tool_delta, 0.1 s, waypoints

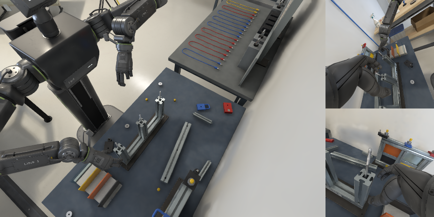R -196 772 204, 23 92 33, 84 -1 -55, 54, tips 13 6 105, 20 72 106, 6 72 106, -8 34 55, -18 33 50. L -153 573 491, 0 100 0, 7 0 100, 54, tips 13 -6 105, 20 -73 105, 6 -73 105, -9 -34 55, -18 -33 50. Base. Camera 965, 2 86 51, 100 -2 0

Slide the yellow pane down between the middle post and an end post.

R412462505498473502501t500500500i500500500m500499500r500500500l501500499 L500499500500500500501t500500500i500501500m500500500l500500500
